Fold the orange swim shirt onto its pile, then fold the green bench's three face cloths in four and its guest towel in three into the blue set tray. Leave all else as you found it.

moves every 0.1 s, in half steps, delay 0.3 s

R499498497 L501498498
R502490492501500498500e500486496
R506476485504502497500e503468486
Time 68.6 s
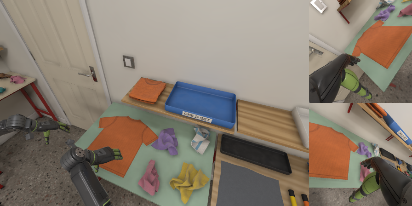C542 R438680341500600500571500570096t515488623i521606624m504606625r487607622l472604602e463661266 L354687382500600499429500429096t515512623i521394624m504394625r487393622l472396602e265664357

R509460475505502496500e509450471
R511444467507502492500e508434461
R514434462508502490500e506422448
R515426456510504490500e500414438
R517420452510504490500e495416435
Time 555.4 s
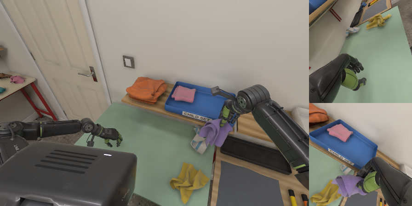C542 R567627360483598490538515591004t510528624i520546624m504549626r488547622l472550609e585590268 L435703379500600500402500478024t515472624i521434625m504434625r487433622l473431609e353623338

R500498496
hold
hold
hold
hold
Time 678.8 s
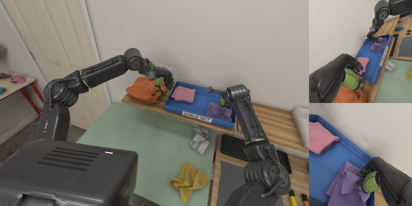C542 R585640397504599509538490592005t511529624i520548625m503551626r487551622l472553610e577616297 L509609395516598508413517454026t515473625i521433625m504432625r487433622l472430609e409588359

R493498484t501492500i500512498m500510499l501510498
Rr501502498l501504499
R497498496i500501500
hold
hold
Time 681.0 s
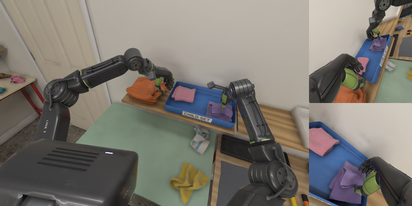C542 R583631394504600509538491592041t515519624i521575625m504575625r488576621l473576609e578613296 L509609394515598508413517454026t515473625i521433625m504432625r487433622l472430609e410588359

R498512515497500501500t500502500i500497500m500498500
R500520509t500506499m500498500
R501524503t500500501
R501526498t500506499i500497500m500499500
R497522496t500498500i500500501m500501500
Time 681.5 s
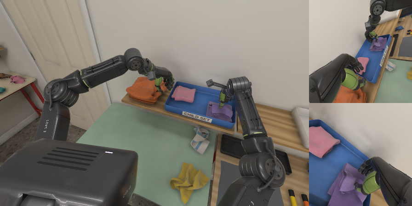C542 R583635399502600505537495593033t515523624i521572625m504571625r488572621l473574609e573613301 L508609395516598508413517454026t515473625i521433625m504432625r487433622l472430609e410588359

R493514487t500498500m500501500e509506491
R490508476i500501500e517504482
R487502470
R487498470
R489498471
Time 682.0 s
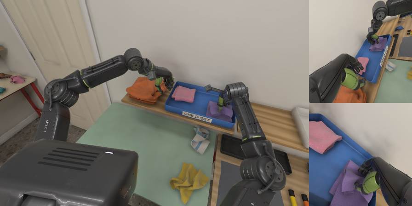C542 R583640397502600505537494593033t515523624i521571626m504572625r488572621l473574609e576616298 L508609395515598508413517454026t515473625i521433625m504432625r487433622l472430609e410588359

R489498471
R488498473
R489496475
R490496481
R492498486
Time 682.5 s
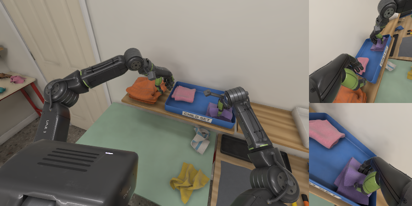C542 R579640389502600505537494593034t515523624i521571625m504572625r488572621l473574609e581617292 L509609395516598508413517454026t515473625i521433625m504432625r487433622l472430609e410588359

hold
hold
hold
R498484499
R499468502500502500500
R501462503
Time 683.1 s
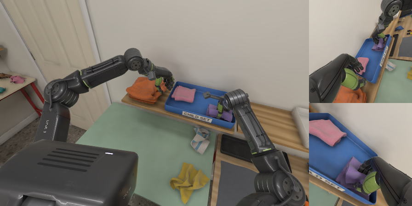C542 R578640387502600505537494593034t515523624i521571625m504572625r488572621l473574609e582618290 L509609395515598508413517454026t515473625i521433625m504432625r487433622l472430609e410588359

R500466504
R499478502
R498490499500500500500
hold
hold
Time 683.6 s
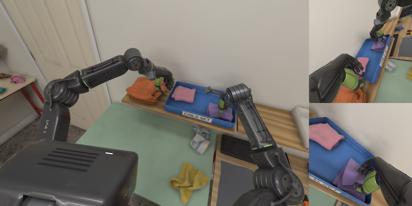C542 R579633388502600505538495592034t515523624i521571625m504572625r488572621l473574609e581614292 L508609395516598508413517454026t515473625i521433625m504432625r487433622l472430609e410588359

R500498504t500504500i500495500m500495500r500495500l500495500
R503498511
R507498520t500504500i500495500m500495500r500495500l500495500
R509496525t500503500i500495500m500495500r500495500l500495500
R510496526t500503500i500495500m500495500r500495500l500495500
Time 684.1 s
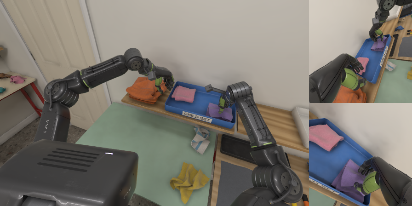C542 R580633390502600505538495592026t515526624i521567625m504568625r488567621l473570609e580614294 L509609394515598508413517454026t515473625i521433625m504432625r487433622l472430609e410588359

R510498526500500500500t500503500i500495500m500495500r500495500l500495500
R509498521t500504500i500495500m500495500r500495500l500495500
R506496515t500504500i500495500m500495500r500495500l500495500
R502496505t500504500i500496500m500496500l500496500
Rt500504500m500497500
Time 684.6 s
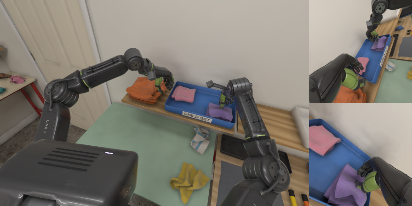C542 R583633397501600504538496592014t515531624i521560626m504560625r488560621l472562609e574613300 L509609395515598508413517454026t515473625i521433625m504432625r487433622l472430609e410588359

Rt500504500
Rt500501500i500498500
Rt499502500i500499500
R498498495498500499500t500505499i500497499m500499500
R500498488t500502500i500501500m501500500
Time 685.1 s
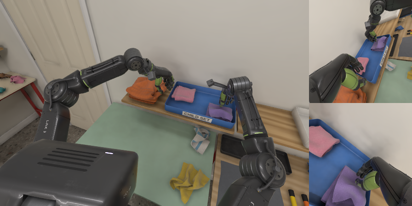C542 R583633398502600505538495592006t516536624i521556626m504556625r488557621l472559609e574612301 L509609394516598508413517454026t515473625i521433625m504432625r487433622l472430609e410588359

R499498481497500501500m500501500
R499498477496500503500m500501500
R501498473496500503500e511496488
R501500473496500503500
R500504475497500501500
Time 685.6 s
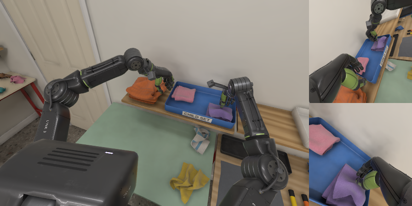C542 R584633394501600502538498592004t515538624i521556626m504557625r488557621l472559609e575613299 L508609395516598508413517454026t515473625i521433625m504432625r487433622l472430609e410588359

R498510478497500501500
R495516484
R493520487
R493520484
R493516480
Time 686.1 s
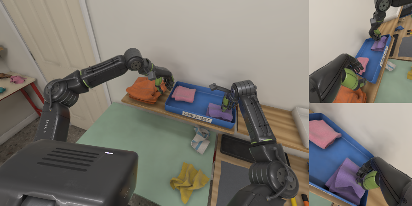C542 R584636389500600500538500592004t515538624i521556626m504557625r488557621l472559609e579614294 L509609395516598508413517454026t515473625i521433625m504432625r487433622l472430609e410588359

R490512476
R489508475
R489500475
R491494479m500499500
R494484490
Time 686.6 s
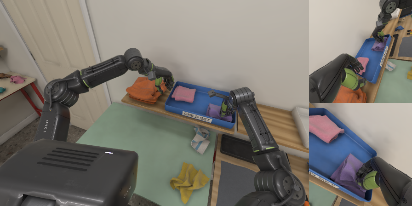C542 R582641384500600500538500592004t515538624i521557626m504557625r488557621l472559609e583617290 L509609394516598508413517454026t515473625i521433625m504432625r487433622l472430609e410588359

R497476498
R497472501
R499474502
R499480502
R497486501
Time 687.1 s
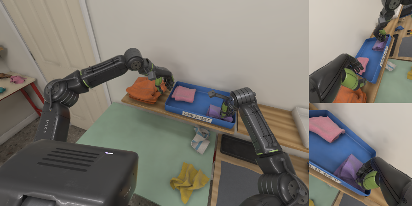C542 R581637382500600500538500592004t515538624i521557626m504556625r488557621l472559609e583616289 L509609395515598508413517454026t515473625i521433625m504432625r487433622l472430609e410588359

R498490499
hold
hold
hold
R497494501504496497500t500488500i500511500m500512500r500512500l500508500
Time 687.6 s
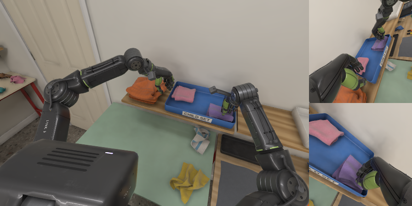C542 R581634383500600500538500592004t515538624i521557626m504556625r488557621l472559609e582614290 L509609394515598508413517454026t515473625i521433625m504432625r487433622l472430609e410588359

R499490502509492496500t500487500i500513500l500509500
R502486505516490495500m500511500l500509500
R502482508521486496500r500504500l500507500
R502478508524484493500i500501500l500504500e513508480
R504476509526482494500e515512474
R505478512528480495500e514518476
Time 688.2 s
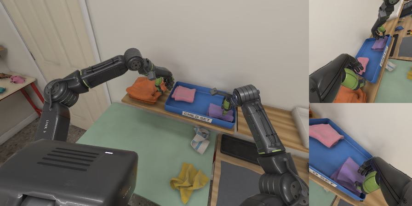C542 R582631385503599513529487595029t515525624i521569626m504569625r488569621l472571609e584616287 L509609395516598508413517454026t515473625i521433625m504432625r487433622l472430609e410588359

R505482512528480495500e513520477
R505488512528480499500
R506496510529480502500
R506500510529480502500
R506498510528480504500
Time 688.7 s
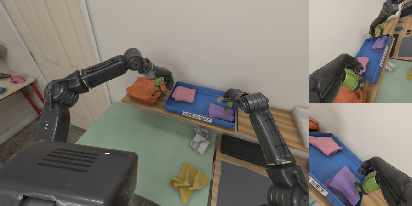C542 R584626390502592538511462592030t515525624i521569626m504569625r488570621l472572609e588620280 L509609394516598508413517454026t515473625i521433625m504432625r487433622l472430609e410588359

R506498510528478504500
R506498510528478504500
R508498511528480504500
R507498513527480501500
R507500513527480501500
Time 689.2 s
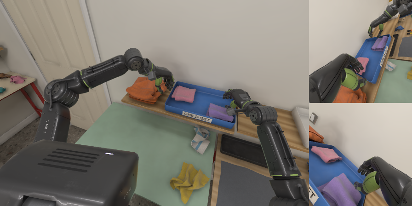C542 R586626393492581558496441581030t515525624i521569626m504569625r488570621l472572609e590629275 L509609394515598508413517454026t515473625i521433625m504432625r487433622l472430609e410588359

R507498513529480502500
R505498512526482503500
R504498509522484501500
R503498506518486501500
R500500504513490501500
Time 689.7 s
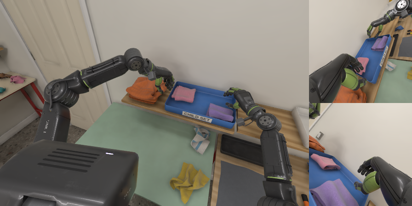C542 R589626398477563575484422561030t515525624i521569626m504569625r488570621l472572609e586640280 L509609395515598508413517454026t515473625i521433625m504432625r487433622l472430609e410588359

hold
R497498498503498499500
hold
R497496498500500500500
R496496500t500505500i500494500m500495500r500495500l500495500 L496498500
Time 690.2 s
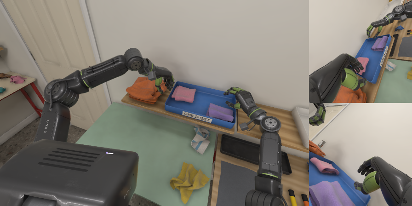C542 R589626399472556578481417553030t515525624i521569626m504569625r488570621l472572609e583644284 L509609395515598508413517454026t515473625i521433625m504432625r487433622l472430609e410588359

R488496505496504500500 L489498503
R479496509491510500500i500494500m500495500r500495500l500495500 L481496505499502502500
R468492512486516497500t500504500i500494500m500495500r500495500l500495500 L469496510499504502500
R459492516481520496500i500494500m500495500r500495500l500495500e518456489 L461496513499504502500
R452490521481524496500t500503500i500494500m500495500r500495500l500495500 L455494516499504502500
R449492522479526497500t500504500i500493500m500494500r500495500l500495500 L451492518499504502500
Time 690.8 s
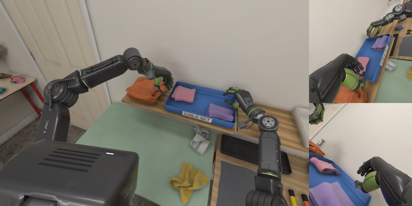C542 R586626401477561576484421559018t515530624i521562626m504563626r488564622l472565609e584641283 L505609396515599507412516455026t515473625i521433625m504432625r487433622l472430609e408589359

R446490523479526497500i500493500m500494500r500495500l500495500 L450494520500506504500
R448490524479526497500t499504500i500494499m500494499r500495500l500495500 L450494520500506504500
R447492525476528498500t499504500m500494500r500495500l501495500 L451494518498504503500e480504498
R449492526476530498500t500504500m500496500r500495500l501496500 L450496520499504502500e482502499
R448494528480526498500t500505500 L455494519499506502500
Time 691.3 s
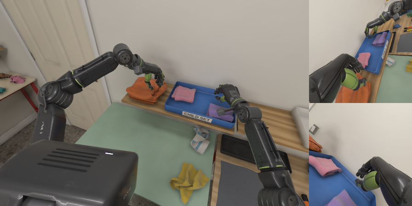C542 R574625407495575565497434575003t515535624i521552626m504554625r488556622l472557609e585626285 L493608402512599506410514459026t515473625i521433625m504432625r487433622l472430609e402592360

R445500529482522499500t500505500 L462496515
R442504530483518502500t500503500 L467496514499504502500
R441506531482516504500t501506498i500496499m500498499e441474556 L468496512498504503500
R441508531484516505500t502513495i499492497m500497498e436470558 L469496510
R441506531485516503500t502520491i499488495m500495497e428478556 L469494510501502503500
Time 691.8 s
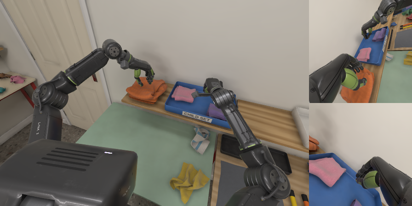C542 R562625415508586551514449585000t515540625i521551625m504550625r488551622l473553609e574619301 L483607407511599505408512462026t515473625i521433625m504432625r487433622l472430609e397593359

R441508531485516503500t502520491i499488495e418482557 L468496512501504503500
R443510532485516503500e410478555 L471496511499504502500
R455518523486514504500m501496498e422488541 L477496508499502502500
R471528511489510503500e446498527 L484498505
R487532502493508501500e466512515 L491498500
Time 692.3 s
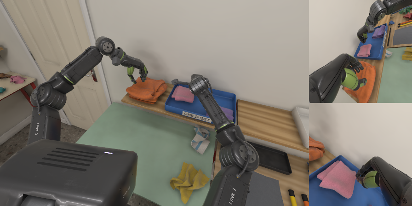C542 R545628425511594534530465589000t514545623i523550625m503549624r488551622l473553609e555612316 L474606411509600503407509466026t515473625i521433625m504432625r487433622l472430609e395594359

R496522500497504501500e481508510 L499494497
R499518497497502501500 L500498496
hold
hold
hold
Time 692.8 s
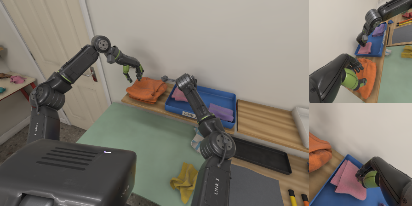C542 R540635427511596527536471589000t514545623i523550625m504549624r488551622l473553609e547613319 L471606412508600503406509466026t515473625i521433625m504432625r487433622l472430609e394594359

hold
hold
R506498494 L505498496
R507498492 L506496494
L506496494
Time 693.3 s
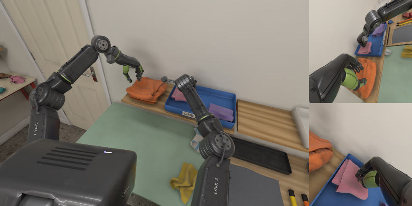C542 R540636427511596526536471589000t514545623i523550625m504549624r488551622l473553609e547613320 L471606413508600503406509466026t515473625i521433625m504432625r487433622l472430609e394594359

hold
hold
hold
R503486486502498501500t503513494i497491496m500498499r500502500l499501500 L497502485500504500500t500503500i500497500m500497500r500497500l500497500
R505472475t501500499i498501499m500507501r500508500l499507501 L496506470500508500500
R510456462503496499500t501484501i499515500m500516501r500516500l498514501 L494510453500514500500t500503500
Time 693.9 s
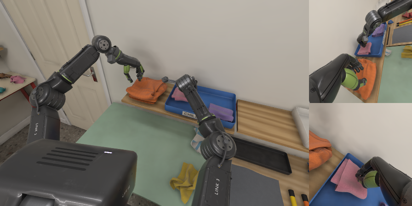C542 R541636427511596526536471589000t514545623i523550625m504549624r488551622l473553609e548613319 L471606412508600503406509466026t515473625i521433625m504432625r487433622l472430609e395594359

R508448449503492499500t500479502i500516501m500519501r500518500l500514500 L492514441500516500500
R507454435503488499500i500514500m500514500r500512500 L491524438500518500500e463518493
R503470421502482501500i500508500m500507500l501507499 L496532441500518500500e465518492
R499486412500478500500t500497500 L500538447500518500500
R496496408498478499500 L502540451498516499500
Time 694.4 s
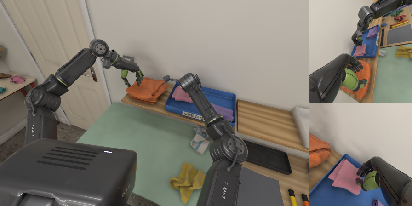C542 R542625416510595530531469590026t515526625i521566626m504568625r488570622l472568610e560611312 L469610400509600502403509478032t515476625i521430625m504429625r487430622l472427609e386597357

R495500406497476501500 L504540452498516499500
R495500406499476502500e556510440 L504540452500516500500
R495502406499476502500 L502540451499516502500
R493502407497476501500 L502540451499516502500
R494508412496474500500 L505544455500516500500e488516498
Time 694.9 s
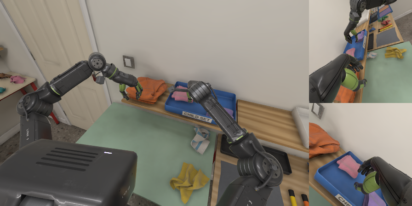C542 R540624392504595532512468594032t515523625i521570626m504570625r488571622l472572609e578614296 L469622387509600501401509493032t515477625i521430625m504429625r487430622l472427609e379604356

R496520417496472500500 L511550460500516500500
R495542426493470501500 L519558467501516503500
R497560436489470499500 L527566472502516505500
R498568442488470498500 L531570474502516505500
R497570443488468498500 L529570473500514504500e522522514
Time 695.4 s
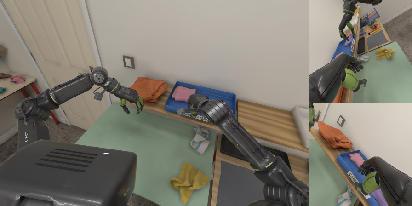C542 R538629370497596529488471595032t515523625i521570626m504570625r488571622l472572609e589619279 L471635376508600500401508508032t515477625i521430625m504429625r487430622l472427609e376609356

R495568442490468497500 L527570472500516504500e526516515
R495566440490468497500 L529570473502516505500
R495566440490468497500 L529570473502516505500
R494568444490470497500 L528570474500514504500
R496576461490472497500e504518472 L529572484501514503500
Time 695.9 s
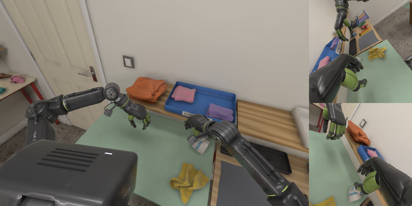C542 R537646356494598520463479591032t515523625i521570626m504570625r488571622l472572609e593627265 L478653370503600500402503521032t515477625i521430625m504429625r487430622l472427609e382615360

R497582477491472495500e499516493 L532574492502514501500
R499586490492474493500e496526503 L533576498500516500500
R498588492492474493500e492530514 L532578500500516500500
R498588495492474493500 L531576501501514498500
R498588495495474493500 L531578499501514498500
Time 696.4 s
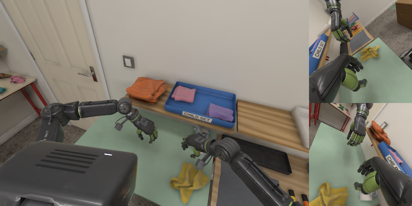C542 R536669345494599508437490577032t515523625i521570626m504570625r488571622l472572609e594633259 L488675365500600500407500536032t515477625i521430625m504429625r487430622l472427609e393624364

R497580494495476493500 L531568499501514498500
R497570494494478494500 L526562498500512500500e540532502
R498554495496484495500 L519548499500508500500
R497538496499488497500 L513534501500506500500
R497520496 L507516499
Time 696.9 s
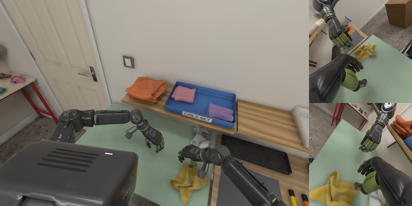C542 R536692343498600501421498561032t515523625i521570626m504570625r488571622l472572609e591641263 L497695366500600500412500548032t515477625i521430625m504429625r487430622l472427609e404635365

hold
hold
hold
hold
hold
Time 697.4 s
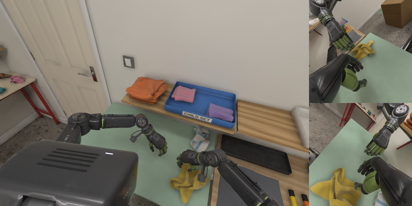C542 R536698343499600501417499556032t515523625i521570626m504570625r488571622l472572609e591643264 L499700366500600499414500551032t515477625i521430625m504429625r487430622l472427609e407638365

R497498501 L496498500
R495498502 L495498502
R495496502 L495498502
hold
R498498499
hold
B500499500
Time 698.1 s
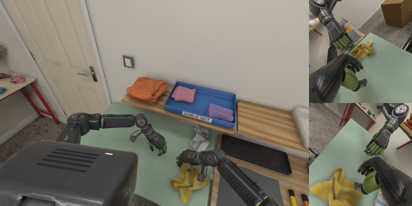C542 R536698343500600501417499557032t515523625i521570626m504570625r488571622l472572609e591643265 L498700366500600499414500550032t515477625i521430625m504429625r487430622l472427609e407638365

B500491500
B500478499
R505498496500500500500 B500465499
L511498492502500501500 B500455499
B499450498
B499450498
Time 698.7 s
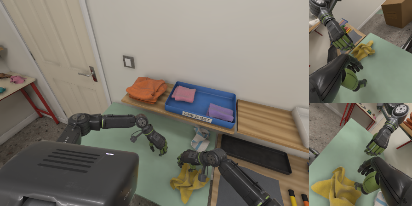C542 R542698340500600500418500557032t515523625i521570626m504570625r488571622l472572609e598643261 L505700364500600499414501550032t515477625i521430625m504429625r487430622l472427609e415638362

B500455499
B500464499
B500477499
hold
hold
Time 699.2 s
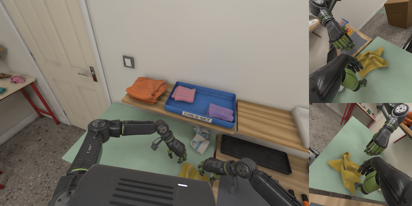C542 R566698330499600501418499557032t515523625i521570626m504570625r488571622l472572609e621643252 L529700354500600500414500551032t515477625i521430625m504429625r487430622l472427609e438638353

hold
hold
hold
hold
hold
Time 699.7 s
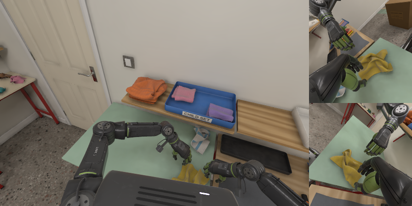C542 R568698330500600500418500557032t515523625i521570626m504570625r488571622l472572609e623643251 L530700353500600500414500551032t515477625i521430625m504429625r487430622l472427609e440638352

hold
hold
L504508505t500498500i500501500r500502500l500502500
L516520509t500493499i500503500m500501500
L527534513t500498500m500503500
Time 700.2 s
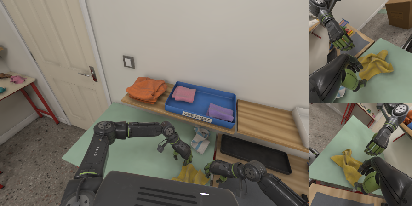C542 R569698329500600500418500557032t515523625i521570626m504570625r488571622l472572609e623643250 L532700353500600500414500551032t515477625i521430625m504429625r487430622l472427609e440638352

L533540519t500494499i500503500m500502500
L535544519t500502500i500501500
L535544519501498498500
L531546518i500499500
L528546516
